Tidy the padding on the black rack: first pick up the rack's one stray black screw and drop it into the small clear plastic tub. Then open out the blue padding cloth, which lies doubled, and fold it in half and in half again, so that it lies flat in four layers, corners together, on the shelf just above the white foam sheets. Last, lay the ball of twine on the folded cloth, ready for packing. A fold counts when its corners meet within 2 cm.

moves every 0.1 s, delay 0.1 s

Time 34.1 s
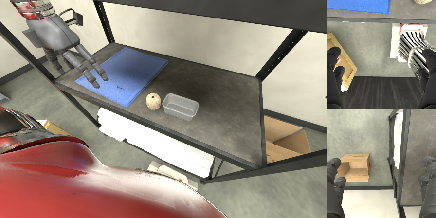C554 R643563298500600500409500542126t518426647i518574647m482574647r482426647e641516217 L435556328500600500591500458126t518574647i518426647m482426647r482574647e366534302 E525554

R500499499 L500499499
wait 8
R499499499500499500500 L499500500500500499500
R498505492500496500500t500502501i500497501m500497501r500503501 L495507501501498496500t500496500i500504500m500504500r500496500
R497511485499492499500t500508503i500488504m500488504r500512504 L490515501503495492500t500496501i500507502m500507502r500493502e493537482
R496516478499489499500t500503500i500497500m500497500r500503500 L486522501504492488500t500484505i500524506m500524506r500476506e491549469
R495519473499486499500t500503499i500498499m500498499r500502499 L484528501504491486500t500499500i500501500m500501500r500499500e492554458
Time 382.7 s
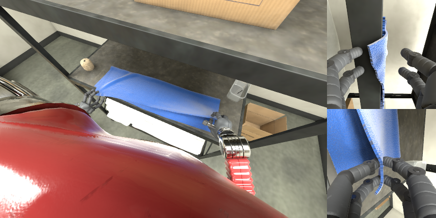C563 R567637308517568571534428561000t517495646i518508647m482506648r482495647e565617188 L387663365542500591500400500062t519539647i518461647m482461647r482539647e414616268 E525563

hold
hold
L501498502
L501497503
hold
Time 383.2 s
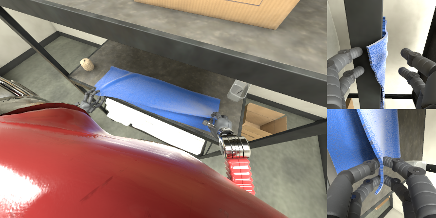C563 R567637308517568571534428561000t517495646i518508647m482506648r482495647e565617187 L388663366542500591500400500062t519539647i518461647m482461647r482539647e414616268 E525563

L500499501
L500499500
hold
Lt500498500i500502500m500502500r500498500
Lt500495500i500505500m500505500r500495500
hold
Lt500495500i500505500m500505500r500495500
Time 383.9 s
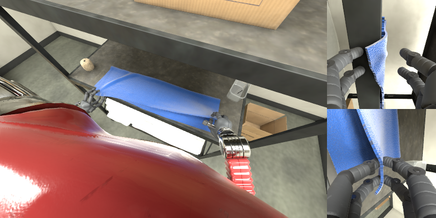C563 R567637308517568571534428561000t517495646i518508647m482506648r482495647e565617188 L388663366542500591500400500054t519535647i518464647m482465647r482536647e414616269 E525563

Lt500495500i500505500m500505500r500495500
Lt500495500i500505500m500505500r500495500
Lt500495500i500506500m500505500r500495500
Lt500495500i500506500m500505500r500495500
Lt500495500i500506500m500505500r500495500
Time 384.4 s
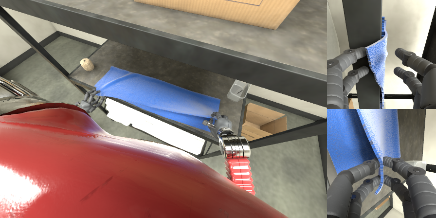C563 R567637308517568571534428561000t517495646i518508647m482506648r482495647e565617188 L388663366542500591500400500040t519528647i518471647m482471647r482529647e414616269 E525563

Lt500495500i500506500m500505500r500495500
Lt500495500i500506500m500505500r500495500
Lt500495500i500506500m500505500r500495500
Lt500495500i500506500m500505500r500495500
Lt500495500i500506500m500505500r500495500
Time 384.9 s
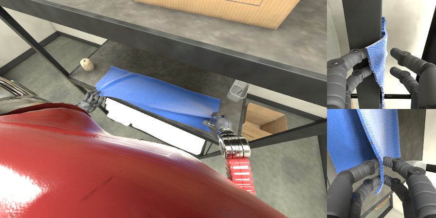C563 R567637308517568571534428561000t517495646i518507647m482506648r482495647e565617188 L388663366542500591500400500024t519520647i518480647m482478647r482522647e414616269 E525563

Lt500495500i500506500m500505500r500495500
Lt500495500i500506500m500505500r500495500
Lt500495500i500506500m500505500r500495500
Lt500495500i500506500m500505500r500495500
Lt500495500i500506500m500505500r500495500
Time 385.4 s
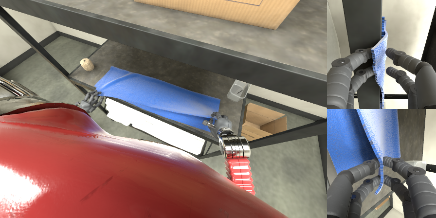C563 R567637308517568571534428561000t517495646i518508647m482506648r482495647e565617188 L388663366542500591500400500008t519512647i518488647m482485647r482515647e414616269 E525563

Lt500495500i500506500m500505500r500495500
Lt500495500i500506499m500505500r500495500
Lt500494500i500507499m500505500r500495500
Lt500493499i500508499m500505500r500495500
Lt500498499i500504499m500506500r500494500
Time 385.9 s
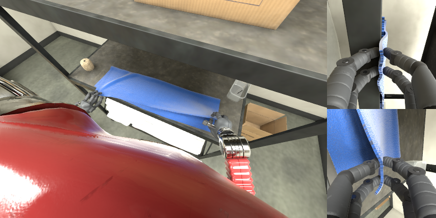C563 R567637308517568571534428561000t517495646i518508647m482506648r482495647e565617188 L388663366542500591500400500001t519509648i518491649m482491647r482509647e414616269 E525563

Lt500498498m500507499r500493499
Lm500508499r500492499
Lt500495498i500507497m500506497r500494497
Lt500483492i500523488m500522488r500478488
Lt500473484i500538475m500537474r500463474
Lt500466477i500546463m500545463r500454463
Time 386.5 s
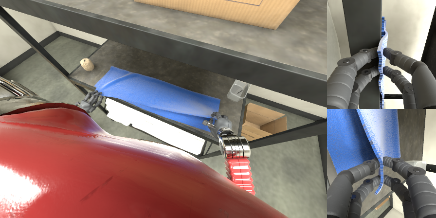C563 R567637308517568571534428561000t517495646i518507647m482506648r482495647e565617187 L388663366542500591500400500000t519508647i518493648m482492648r482508648e414616268 E525563

Lm500545465r500455465
Lt500467478i500545464
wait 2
R501494502501500499500 L499486500497500502500e506503488
R503489505502500499500 L498473502493500503500e508503476
R506486508503501498500 L499464507492500504500e503501474
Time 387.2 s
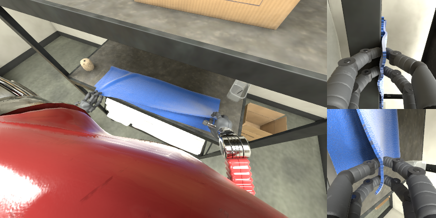C563 R568636309518567572534427560000t517495646i518507647m482506648r482495647e565617188 L387659366542503591502400503000t519508647i518494647m482493647r482508647e416616263 E525563

R507484511503501498500 L502459515492500504500e497498480
R506481515503500498500 L504458524492500504500e492497490
R507479518504500497500 L507457531493500503500
R508479518504501497500 L509455534493500503500
R508479518503501497500 L508456534493500503500
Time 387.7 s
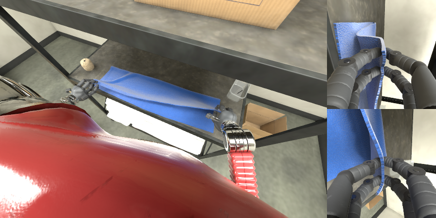C563 R571627317522562576531422555000t517495646i518507647m482506648r482495647e566619197 L389638377542520589508402518000t519507647i518494647m482492647r482508647e410614259 E525563

R509479519504501497500 L509458535493500503500
R510480522504501497500 L511460538494499503500e479489523
R512481526504501496500 L514465541496499503500e485491530
R513482529505502496500 L516473543497499503500e489491535
R513482531505502495500 L518476546498499503500e492491539
